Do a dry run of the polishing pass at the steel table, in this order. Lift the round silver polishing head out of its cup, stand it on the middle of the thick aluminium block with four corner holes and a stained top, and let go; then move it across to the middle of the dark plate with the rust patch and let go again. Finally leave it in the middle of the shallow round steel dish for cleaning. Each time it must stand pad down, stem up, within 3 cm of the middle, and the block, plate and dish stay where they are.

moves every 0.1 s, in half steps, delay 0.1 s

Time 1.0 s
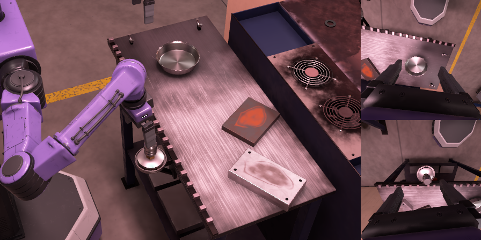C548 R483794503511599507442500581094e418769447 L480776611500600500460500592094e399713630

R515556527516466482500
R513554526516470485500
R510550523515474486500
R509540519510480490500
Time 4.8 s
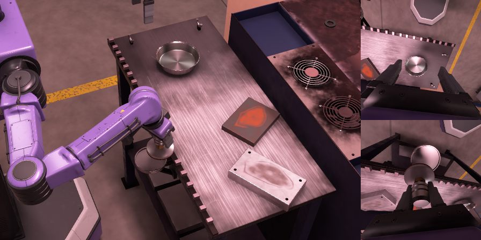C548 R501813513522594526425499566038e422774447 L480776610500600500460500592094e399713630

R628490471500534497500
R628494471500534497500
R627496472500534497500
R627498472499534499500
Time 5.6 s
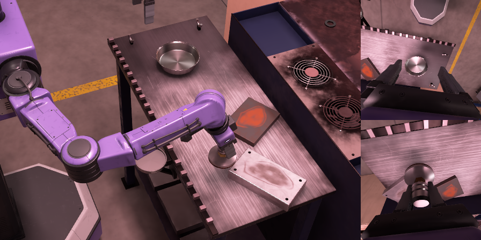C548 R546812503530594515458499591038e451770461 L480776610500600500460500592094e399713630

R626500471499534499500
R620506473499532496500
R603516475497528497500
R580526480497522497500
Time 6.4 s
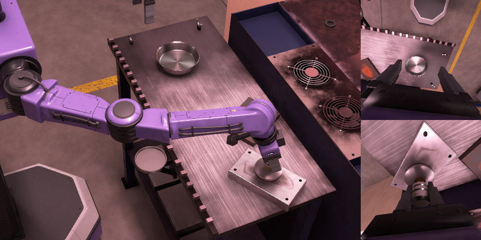C548 R577818497533594506485499599038e474771493 L480776611500600500460500592094e399713630

R499498499
hold
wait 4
R497494503
hold
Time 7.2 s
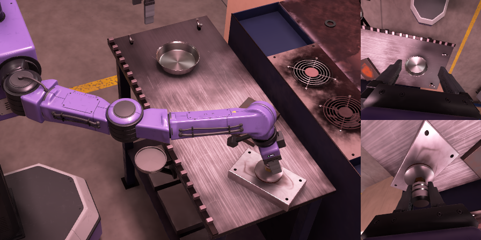C548 R577819496533594506485499599038e474771494 L480776610500600500460500592094e399713630

hold
hold
R500498500499500499500
R503504500
R503512500
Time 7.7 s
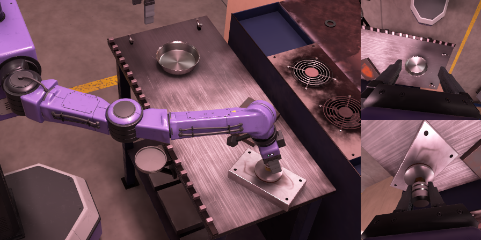C548 R577819497534594505485500599038e474771493 L480776610500600500460500592094e399713630

R501518501
R499516501
R499512501
hold
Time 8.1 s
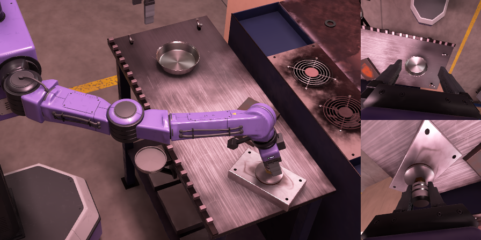C548 R578822497534594505485500599038e475773494 L480776610500600500460500592094e399713630

hold
hold
R500500500
hold
R500496500
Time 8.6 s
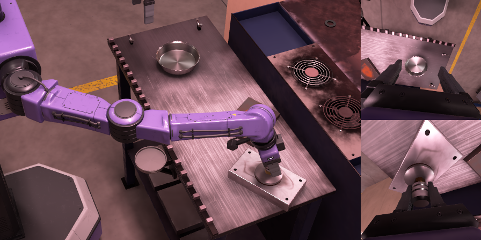C548 R577823497534594505485500599038e475773494 L480776611500600500460500592094e399713630

hold
hold
hold
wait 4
R499496501500500500540
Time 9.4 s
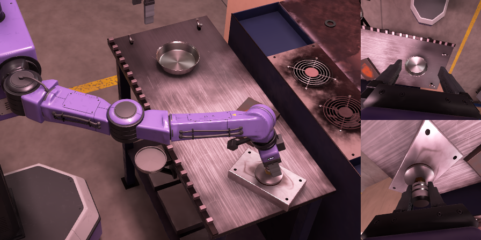C548 R577823496534594505485500599038e475773494 L480776610500600500460500592094e399713630

R499498501500500500540
R499498501500500500540
R499502499500500500524
R500502500
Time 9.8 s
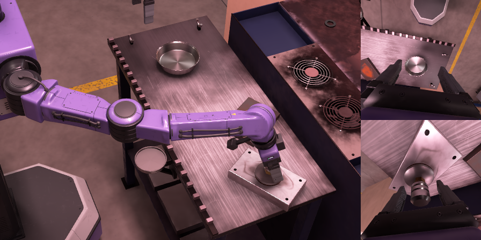C548 R577822497534594505485500599092e475773494 L480776611500600500460500592094e399713630

hold
hold
hold
hold
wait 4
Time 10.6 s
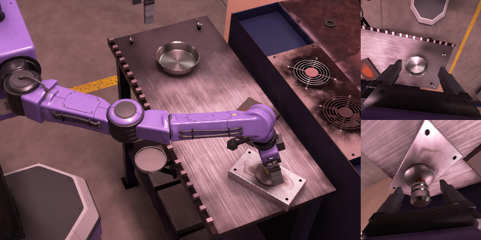C548 R577822497534594505485500599094e475773494 L480776611500600500460500592094e399713630

R500500500
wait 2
R500500500
hold
R500500500500500500460
R500500500500500500460
R500500500500500500460
R500498500500500500460
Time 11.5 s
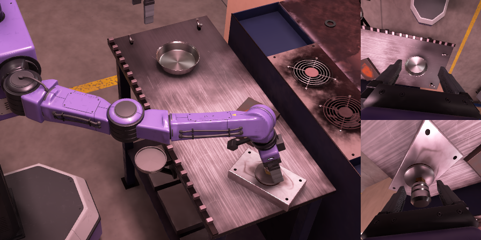C548 R578823497534594505485500599064e475773495 L480776611500600500460500592094e399713630

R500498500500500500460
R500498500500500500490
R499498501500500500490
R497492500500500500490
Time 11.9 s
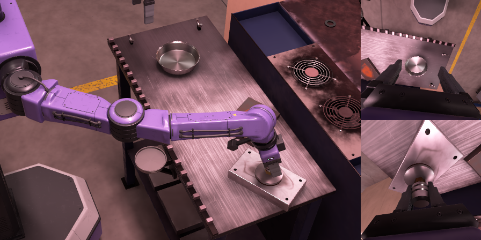C548 R578823496534594505485500599038e475773495 L480776610500600500460500592094e399713630

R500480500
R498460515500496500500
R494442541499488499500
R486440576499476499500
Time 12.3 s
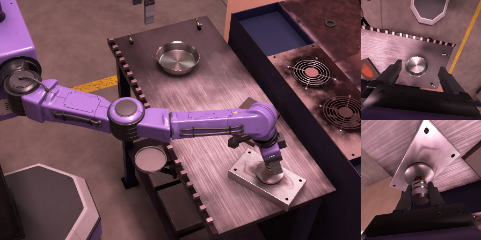C548 R578819498534594506484500599039e475772495 L480776610500600500460500592094e399713630

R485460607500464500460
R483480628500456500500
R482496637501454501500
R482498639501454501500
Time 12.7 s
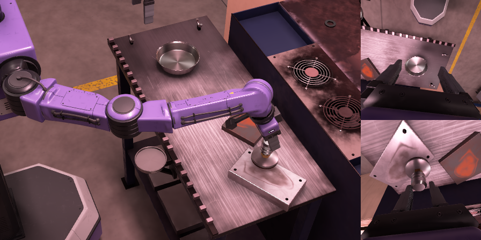C548 R575812516532594512463501593043e475769495 L480776610500600500460500592094e399713630

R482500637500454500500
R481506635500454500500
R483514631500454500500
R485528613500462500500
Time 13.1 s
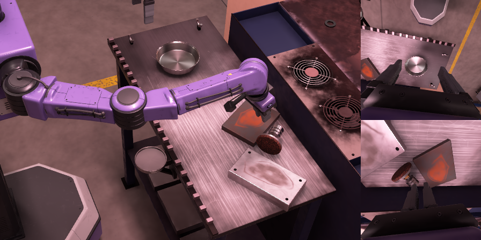C548 R572813543527594522436501577000e477769505 L480776611500600500460500592094e399713630

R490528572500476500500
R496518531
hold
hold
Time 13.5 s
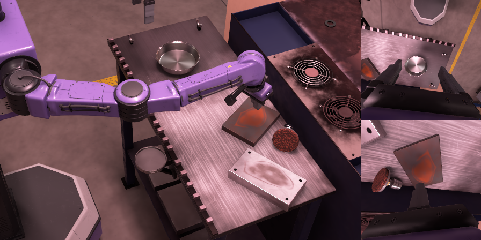C548 R570817552524594524428501570000e478770510 L480776611500600500460500592094e399713630

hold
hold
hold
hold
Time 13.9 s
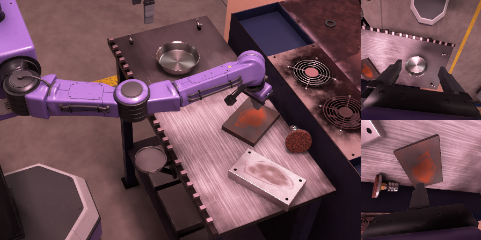C548 R570817552524594524428501570000e478770510 L480776611500600500460500592094e399713630

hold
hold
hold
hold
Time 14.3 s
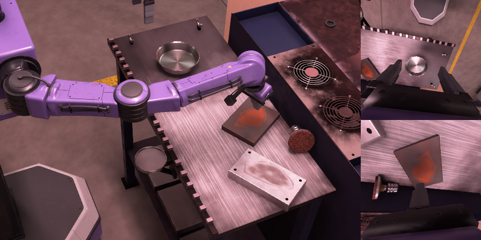C548 R570817552524594524428501570000e478770510 L480776610500600500460500592094e399713630

R500500500500500500535
R504500496500502497500
R507500490503506494500
R516500479503512489500
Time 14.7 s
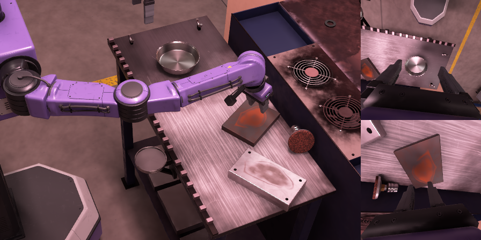C548 R571817552525594524429501570035e478770510 L480776611500600500460500592094e399713630

R524500470505518485500
R534502457505522479500
R539502450505526473500
R541504448505528470500
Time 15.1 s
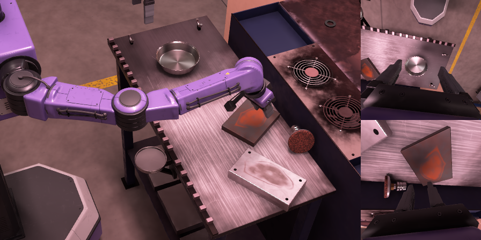C548 R576817545539589523439507579035e477772501 L480776611500600500460500592094e399713630

R543504446505528470500
R543504446502528470500
R543504449501528472500
R538504459500524473500
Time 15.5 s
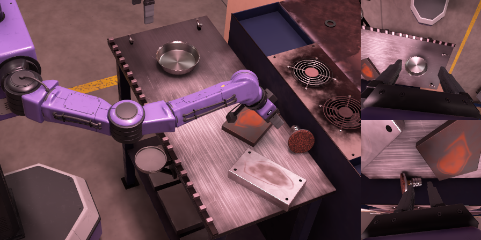C548 R583818536556581517453514587035e475775496 L480776610500600500460500592094e399713630

R532504473499518476500e493534490
R526504475499516479500e497560500
R526506475498516480500e493578510
R525508474498518483500e494574520
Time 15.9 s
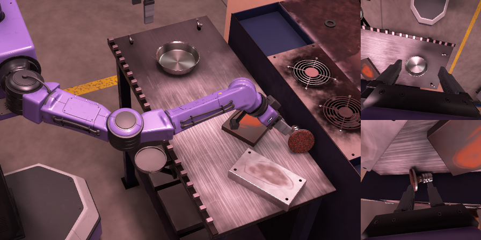C548 R589819531568573510466519592035e474780493 L480776611500600500460500592094e399713630

R519510482496514487500e496556523
R512508489497510491500e496540520
hold
R503502500
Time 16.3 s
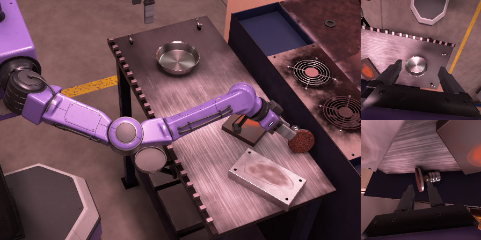C548 R592820528574568504475523594035e473791497 L480776611500600500460500592094e399713630

hold
hold
hold
R501502501
R504504502499502499500
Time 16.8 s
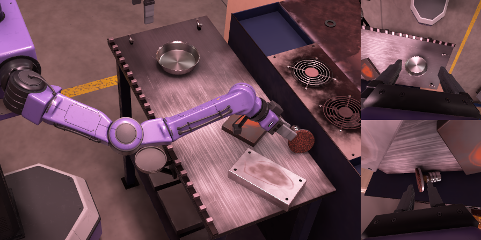C548 R592820528574567503475523594035e473792498 L480776610500600500460500592094e399713630

R511510500
R517516501499504499500
R520520501499504499500
R523522501
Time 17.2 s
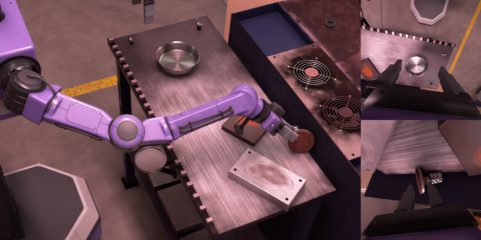C548 R594822528574567501477524594035e474792500 L480776611500600500460500592094e399713630

R523520501497502500500
R520516501
R513510502
R507506499
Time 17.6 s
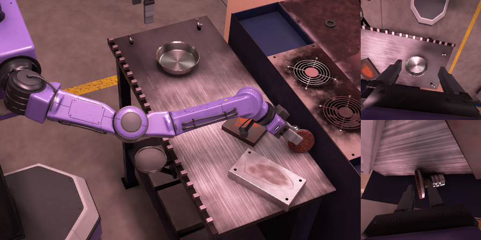C548 R598826528574567500478525594035e476790507 L480776611500600500460500592094e399713630

R503502500
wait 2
R500500500
hold
R500500500
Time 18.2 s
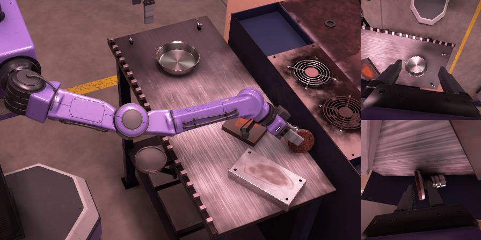C548 R599827528574567500478525594035e476790509 L480776611500600500460500592094e399713630

R500500500500500500465
hold
hold
hold
